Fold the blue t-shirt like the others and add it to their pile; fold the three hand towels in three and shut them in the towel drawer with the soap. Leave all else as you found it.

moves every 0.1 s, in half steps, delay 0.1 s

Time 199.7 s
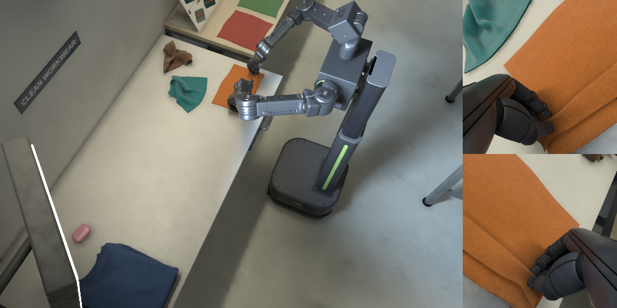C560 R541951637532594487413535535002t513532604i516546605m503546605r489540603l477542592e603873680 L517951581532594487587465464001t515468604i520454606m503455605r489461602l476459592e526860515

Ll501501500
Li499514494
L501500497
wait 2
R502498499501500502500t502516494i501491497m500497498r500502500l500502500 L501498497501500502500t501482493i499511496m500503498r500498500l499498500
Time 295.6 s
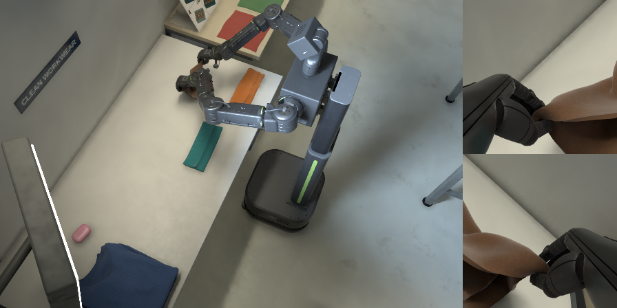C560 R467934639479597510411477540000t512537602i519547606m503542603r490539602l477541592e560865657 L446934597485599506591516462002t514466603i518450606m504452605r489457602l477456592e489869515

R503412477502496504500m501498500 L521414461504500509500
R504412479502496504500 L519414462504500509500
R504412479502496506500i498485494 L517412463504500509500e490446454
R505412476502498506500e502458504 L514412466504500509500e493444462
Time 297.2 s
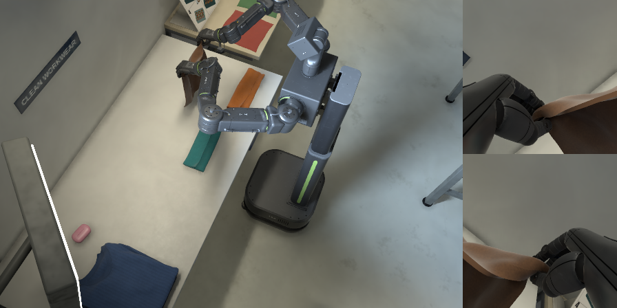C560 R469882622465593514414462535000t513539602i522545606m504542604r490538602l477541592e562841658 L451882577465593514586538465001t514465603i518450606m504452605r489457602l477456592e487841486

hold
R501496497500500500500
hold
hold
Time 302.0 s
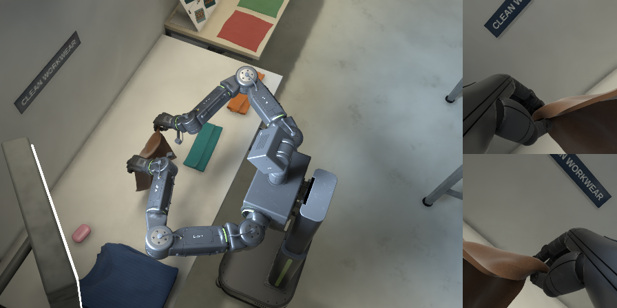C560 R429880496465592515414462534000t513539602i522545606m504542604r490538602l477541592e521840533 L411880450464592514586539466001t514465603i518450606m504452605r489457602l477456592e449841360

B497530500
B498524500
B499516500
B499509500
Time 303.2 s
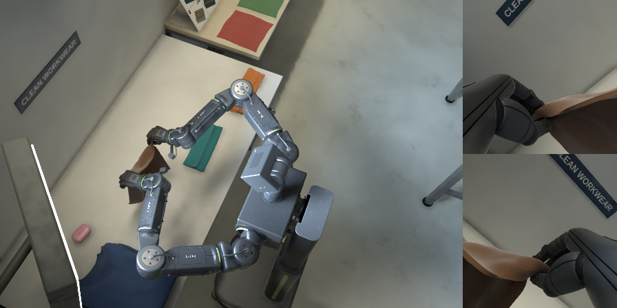C560 R425880481465592515414462534000t513539602i522545606m504542604r490538602l477541592e517840518 L406880435464592514586539465001t514465603i518450606m504452605r489457602l477456592e444841345

hold
hold
hold
R496504502 L495506498
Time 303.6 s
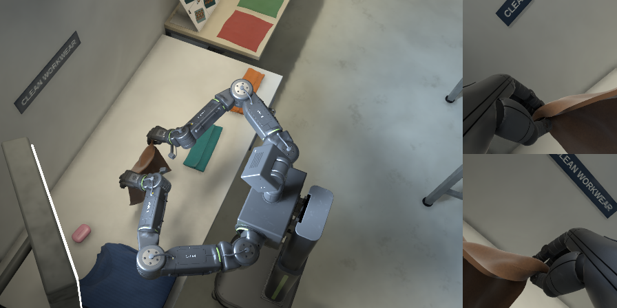C560 R425880481465592515414462534000t513539602i522545606m504542604r490538602l477541592e517840518 L407880436464592514586539465001t514465603i518450606m504452605r489457602l477456592e444841345

R488512503 L487514499
R477528507 L473530498
R470540510 L466542496
R473550509 L470552495502502499500
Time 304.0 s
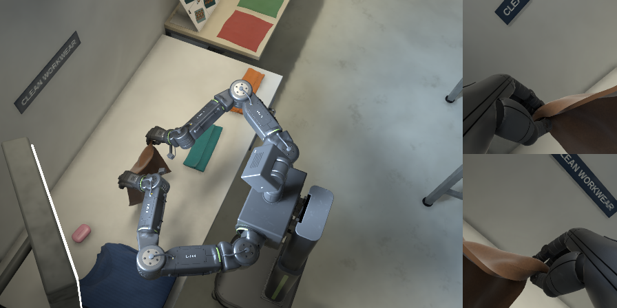C560 R423882482465592515414462534000t513539602i522545606m504542604r490538602l477541592e516842517 L405882435464592514586539465001t514465603i518450606m504452605r489457602l477456592e444842345

R486554503 L482556492
R516552491499500498500 L512556487501502497500
R544548482498500496500e507518508 L543552478498500494500e501520487
R567548475498500494500e516514513 L568550470498500494500e503516481
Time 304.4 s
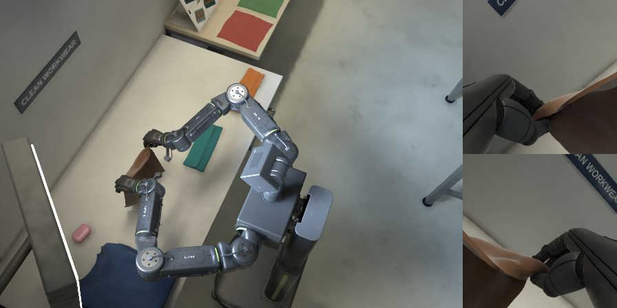C560 R420890482465593515414462534000t513539602i522545606m504542604r490538602l477541592e514846516 L401891435465593515586538465001t514465603i518450606m504452605r489457602l477456592e444847344

R579550470498500494500 L580550468497500493500
R576554469497500493500 L578554468497500493500
R570558470496500491500 L570560470496500491500
R564560472495500489500 L564562472495500489500
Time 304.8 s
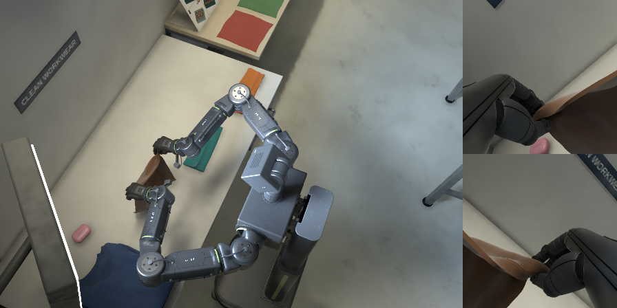C560 R431898478467594514413465535000t513539602i522545606m504542604r490538602l477541592e517849519 L412899430468594514587535464001t514465603i518450606m504452605r489457602l477456592e444850341

R562562477495500489500 L561564475495500489500
R562566477495500489500e506528504 L559566474495500489500e502526495
R559568476496500491500e503528501 L557568477496500491500
R559568474496500491500 L557568475496500491500
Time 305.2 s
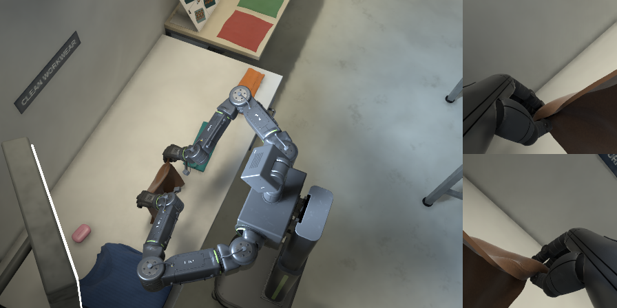C560 R441908474473596511411470536000t513539602i522545606m504542604r490538602l477541592e518854520 L421909426473596512588529464001t514465603i518450606m504452605r489457602l477456592e444855339

R559568474496500491500 L557566477496500491500
R560568473496500491500 L559566474496500491500
R563568474496500491500 L560566473496500491500
R561568475496500491500e503540497 L561566475494500491500
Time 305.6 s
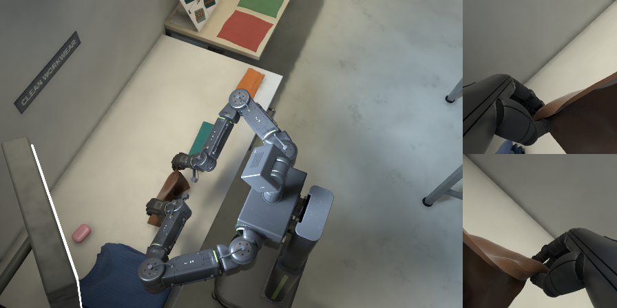C560 R450919470477597509410475536000t513539602i522545606m504542604r490538602l477541592e519859520 L430920422478597510590524463002t514465603i518450606m504452605r489457602l477456592e445860338

R559568476496500491500e500538496 L559566476496500491500e505534502
R557568477496500491500e501540493 L559566476497500493500
R556566477497500493500e496532491 L561566475497500493500e500522515
R557568477497500493500e481512484 L563564474497500493500e493502531
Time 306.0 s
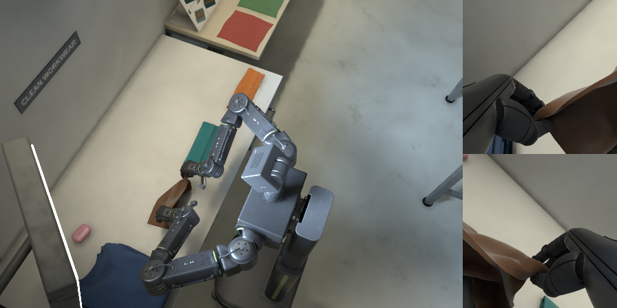C560 R459930466482598507409480537000t513539602i522545606m504542604r490538602l477541592e519866519 L440931418482598508591519463002t514465603i518450606m504452605r489457602l477456592e446866338

R559566476497500493500e460488475 L563562474496500491500e486480551
R563566474496500491500e440472464 L563560474496500491500e483464570
R562562477496500491500e428464451 L560558473496500491500e483460587
R558556479e425464444 L555552471495500493500e487464590
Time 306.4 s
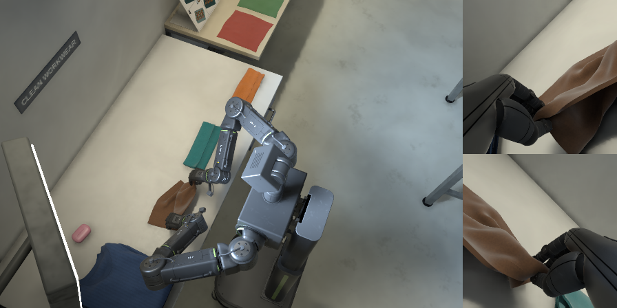C560 R468941462486599506408485537000t512539602i522545606m504542604r490538602l477541592e515866516 L450941414487599506592515463002t514466603i518450606m504453605r489457602l477456592e444865344

R553546483499500492500e431470442 L550546473495500493500e493474585
R542534487e445476449 L539534478e497480572
R529522492e461484462 L528526484e499486556
R517512495e478488477 L516514491e498490538
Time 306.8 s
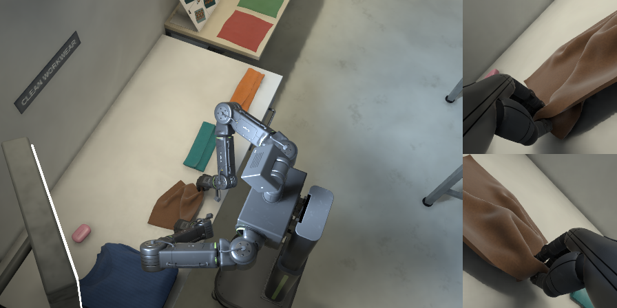C560 R477949459489599504408489537000t512539602i522545606m504542604r490538602l477541592e504862507 L458949410490599505592511462002t514466603i518450606m504453605r489457602l477456592e443861357

R509504496499500498500e488494487
L504502498499500498500
hold
R502500499
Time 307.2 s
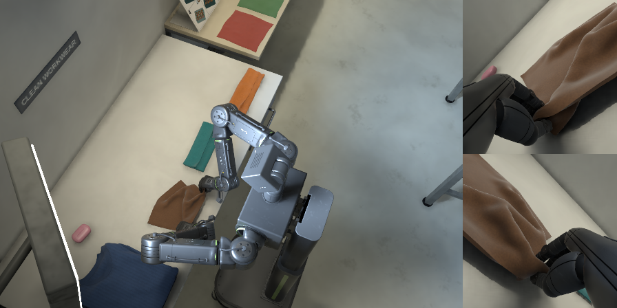C560 R479951459490599504408490537000t512539602i522545606m504542604r490538602l477541592e501860504 L460951409491599504592510462002t514466603i518450606m504453605r489457602l477456592e443860362

hold
L502498499 B499500500
B491500500
R502498499 B477500500
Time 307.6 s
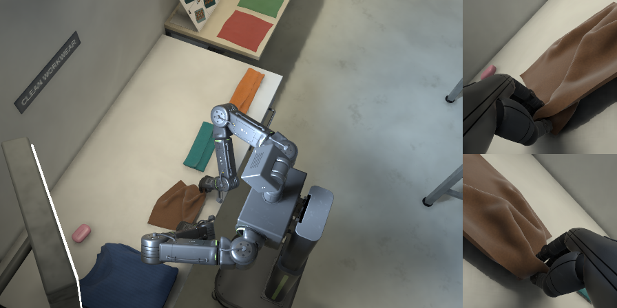C560 R479951459491600504408490537000t512539602i522545606m504542604r490538602l477541592e501860504 L460951409491600504592509462002t514466603i518450606m504453605r489457602l477456592e443860362

B463500499
B452501499
B445501499
B445501499
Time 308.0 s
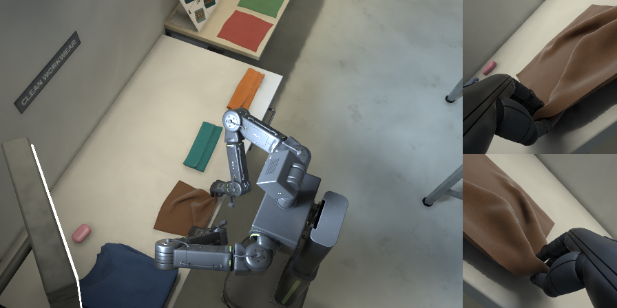C560 R495951452491599504408490537000t512539602i522545606m504542604r490538602l477541592e514860499 L476951403491600504592510462002t514466603i518450606m504453605r489457602l477456592e456860357

B451500499
B462500499
B477500499
hold
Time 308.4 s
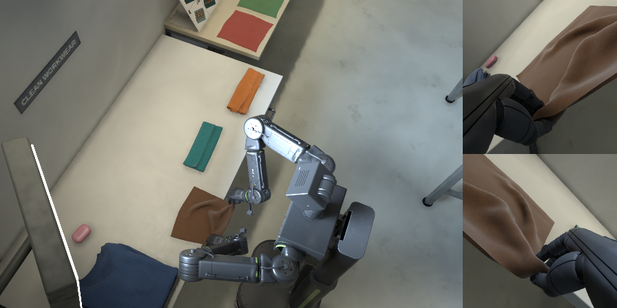C560 R513951445490599504408490538000t512539602i522545606m504542604r490538602l477541592e534860491 L494950395491599504592510462002t514466603i518450606m504453605r489457602l477456592e475860349

Lm500506498
hold
Lr500501500
Lt501483493
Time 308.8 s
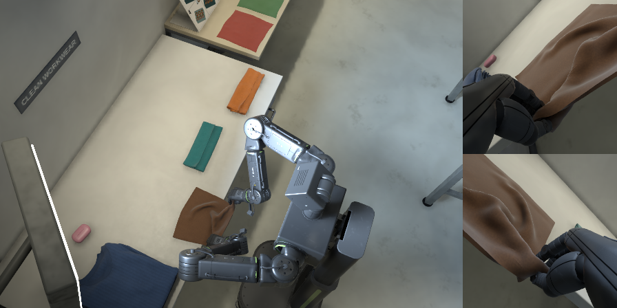C560 R512952445491600504408490538000t512539602i522545606m504542604r490538602l477541592e536860490 L493951396492600504592509462001t514466603i518451606m503453605r489457602l477456592e477860348

hold
hold
hold
Ll500501500
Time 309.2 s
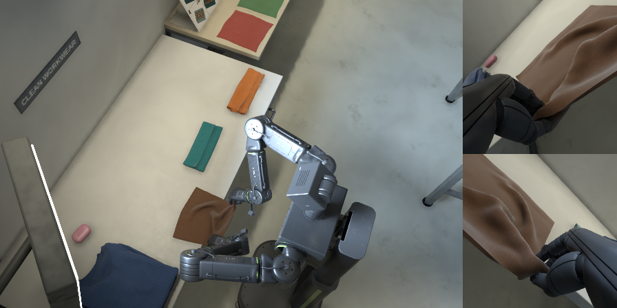C560 R513951445491599504408490538000t512539602i522545606m504542604r490538602l477541592e536860490 L494951395491600504592510462001t514466603i518450606m503453605r489458602l477456592e477860348

hold
hold
R502492499499500498500 L502492499499500498500
R502484499498500496500e513492516 L503484501498500496500e498494479
